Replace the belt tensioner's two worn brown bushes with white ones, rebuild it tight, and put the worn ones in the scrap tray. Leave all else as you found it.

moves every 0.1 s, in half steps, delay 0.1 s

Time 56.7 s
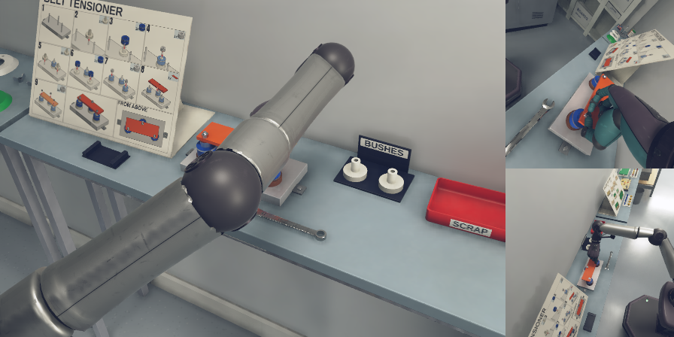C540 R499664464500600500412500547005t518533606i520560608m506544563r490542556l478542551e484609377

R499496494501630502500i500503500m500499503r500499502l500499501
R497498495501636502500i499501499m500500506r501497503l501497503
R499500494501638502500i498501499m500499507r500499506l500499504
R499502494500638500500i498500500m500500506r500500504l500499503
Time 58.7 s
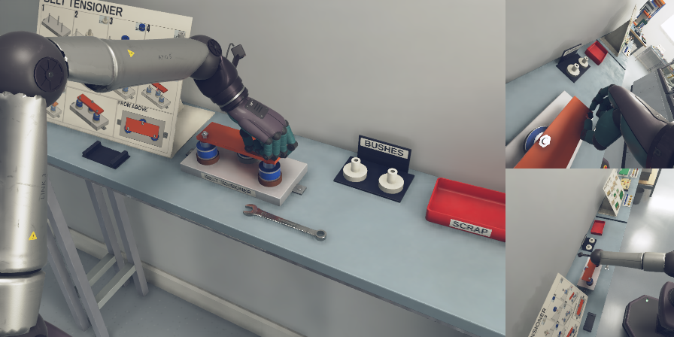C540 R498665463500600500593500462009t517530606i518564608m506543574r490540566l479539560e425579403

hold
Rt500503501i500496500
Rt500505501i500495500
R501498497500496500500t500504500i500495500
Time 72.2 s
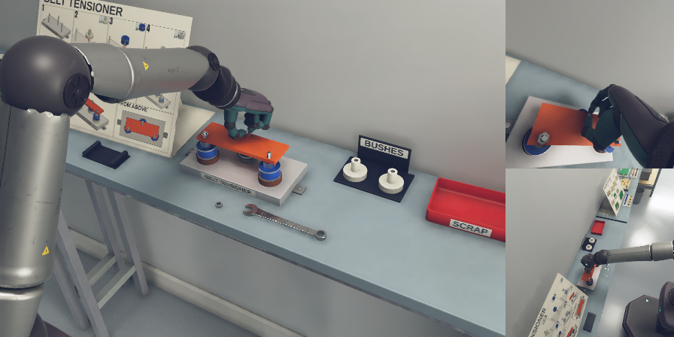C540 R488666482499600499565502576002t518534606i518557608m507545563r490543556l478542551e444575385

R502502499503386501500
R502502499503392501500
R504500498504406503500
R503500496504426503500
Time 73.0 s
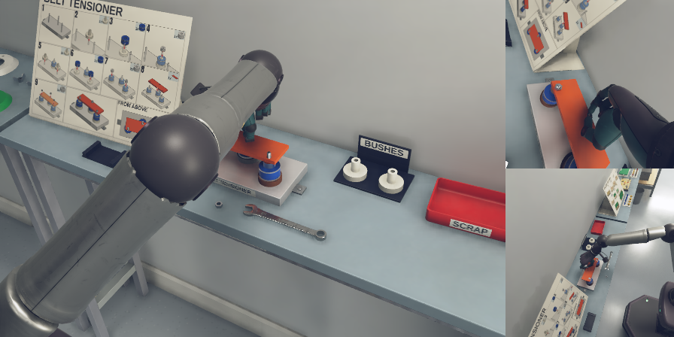C540 R488665483500600501481500598003t519534606i519557608m507545563r490543555l478542551e473593373

hold
R503502496498500501500
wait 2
R503500496498506501500t500511494i502489493
R503498496498516501500t500503499i501497499e492492498
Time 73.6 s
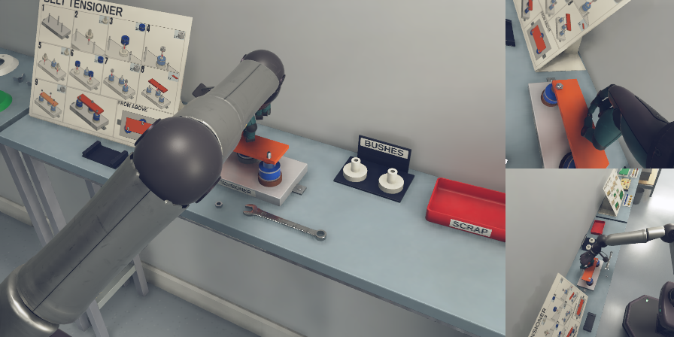C540 R488665483500600500481500598003t519534606i518557608m507545563r490543555l478542551e474593373

R503496496498538501500t500498500i500501500
R503496496498564501500t500496500i500504500
R500498496500588500500t500494501i499508500m500500501r500499501l500500501
R497498495500606500500t500497500i499507499m500499505r500498504l500499503
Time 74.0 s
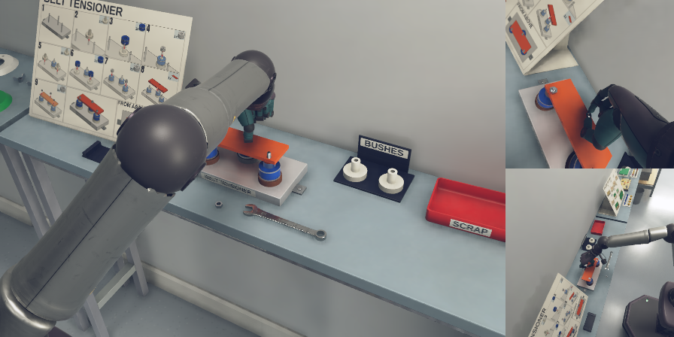C540 R489666482500600499509501600008t519530607i518561608m507545563r490543556l478542551e465585375

R497496495502614499500t499499500i499503500m500498507r500497505l501497504
R500492496502618499500m500498508r500499506l501498505
R500490496504620498500t499501500i500499500m500500506r500499504l500499503
R501488497503626496500m500500504l500500502
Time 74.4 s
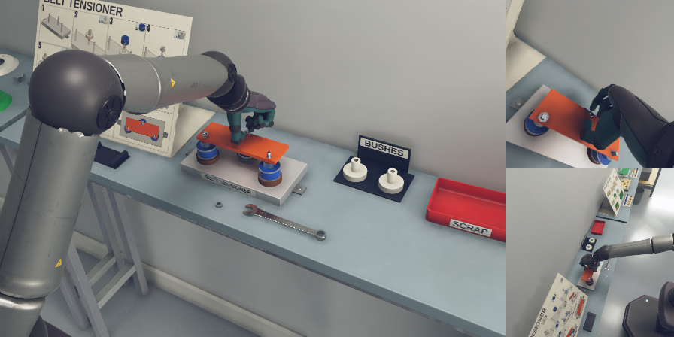C540 R488666482498600498560502580010t518529607i517565608m507543571r490541562l479539556e447576383

R501490497500634496500r500500502l500500502e404516592
R502490499500642496500r500500502
R499494498500642496500m500500501r500500502l501500502
R497498499498630496500r500500502
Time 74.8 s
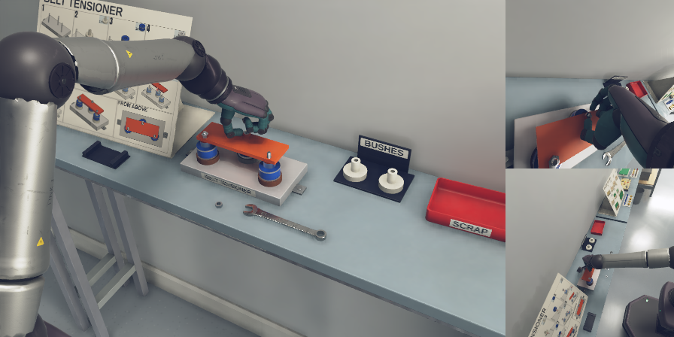C540 R488665482498600500598502520009t518530607i518564608m507543573r490540564l478539558e430576397

R495502498498608496500
R494504497496572497500l500500501
hold
hold
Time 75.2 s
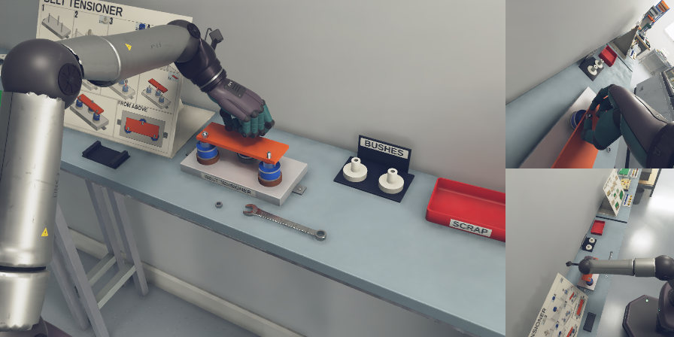C540 R488666482500600500593500463009t517530607i518564608m507543574r490540566l479539560e426586412

hold
R501500497500502500500
hold
hold
hold
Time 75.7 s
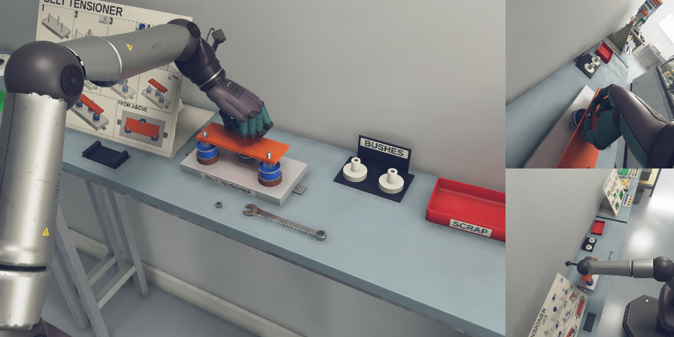C540 R488666482500600500592500461009t517530607i518564608m507543574r490540566l479539560e426587412

R501498497500498500500t500505500i501495500
R501498497500496500500
R501498497500492500500i501495500
R501498497500486500500i500495500
R501500497500468500500t500496500i500497500
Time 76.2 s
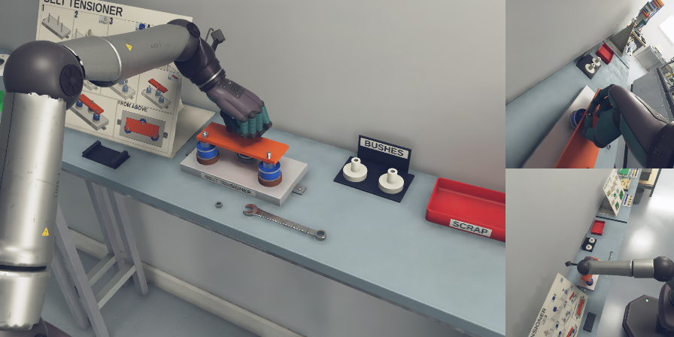C540 R488666482500600500594500465002t517534607i518559608m507543574r490540566l479539560e426586412

R503500496501448502500t500501498i500497498m500500499r500500499l500500499
R501500497501418502500t501506496i502494496m500500497r500500497l500500497
R502498499501394502500t501510495i502491494l501500497
R501498497502378499500m500500497r500500497e536448410
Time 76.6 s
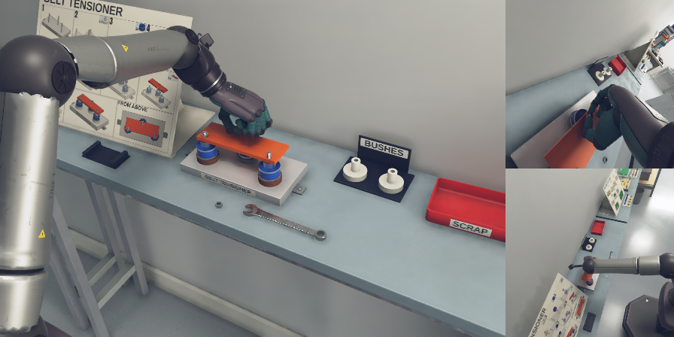C540 R488666482499600500600501494002t517533606i519558608m507543572r490540564l479539558e426582407

R502498499502372499500t502511495i502489495m500500497r500500497l501501497
R501500497502374499500i502489495m500500497
R502500499502376499500m500500497r500500497
R500502500502378499500m500500497r500500497l500500498
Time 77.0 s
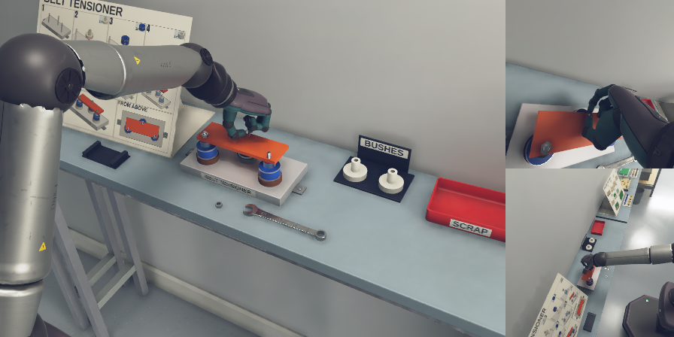C540 R488666482499600499581501559001t517534606i521557608m507543568r490540561l479540555e433575393

R500502500502380499500
R500502500503378501500m500500497r500501498l500501498e669568414
R502500499504376503500
R502500499504372503500
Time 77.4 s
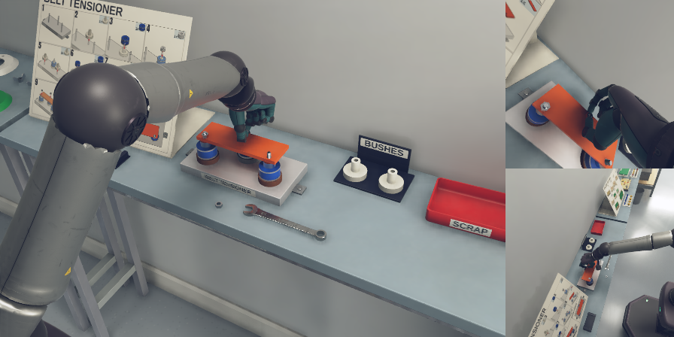C540 R488666482501600498526502596001t517534606i520557608m507543565r490541558l479540552e454578380

R502498499504370503500m500501499r499501499l500501499
R502498499502368504500
R502500499502368504500
R501500497502374504500t502511494m500501499r500501499
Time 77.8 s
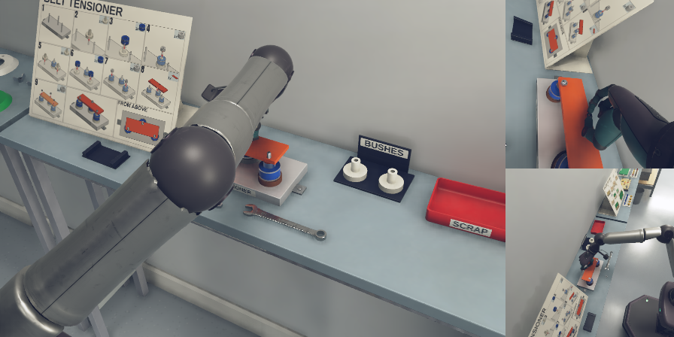C540 R488665483501600499456501590002t518534607i520557608m507544564r490542557l478542551e477597375

R501502497500382504500
R500502496499402503500
R500502496499424503500
R500502496498450501500
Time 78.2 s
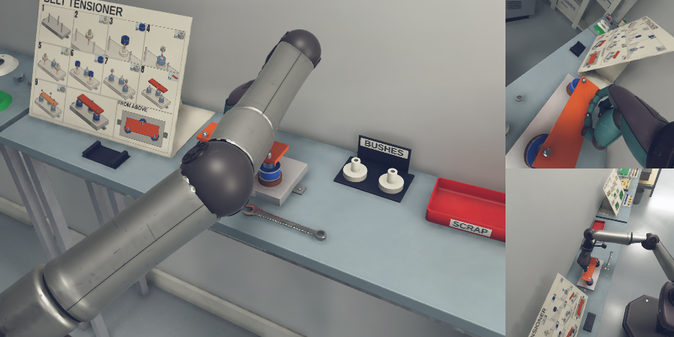C540 R488665483500600501410500544002t519534606i520557609m507545563r490542556l478542551e481616392

R502502495498472501500
hold
hold
hold
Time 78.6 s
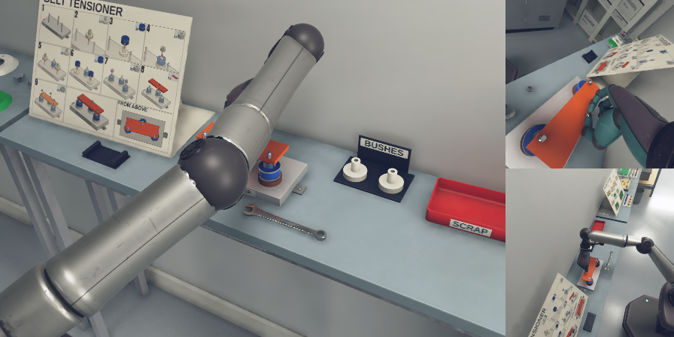C540 R488665483500600501405500532002t519534606i520557609m507545563r490542556l478542551e479618397

hold
R503500496498506501500t501507496i500492495
R503498496498516501500t500502499i500498499
R504496495498538501500t500499500i500501500e518482457
R504496495498564501500t500496501i501503500
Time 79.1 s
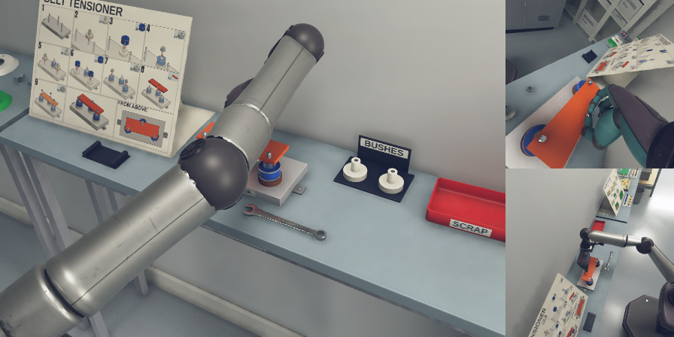C540 R488665483500600501406500534002t519534606i520557609m507545563r490542556l478542551e479618396

R503496494498594501500t500493502i500507500m500500501r500500501
R502496495498616501500t499496500i499507499m500499505r500499504l500499504
R499498494501630502500t499499499i498505499m500498507l500499503
R499500494501636502500i498501499m500498508r500498507l501498506
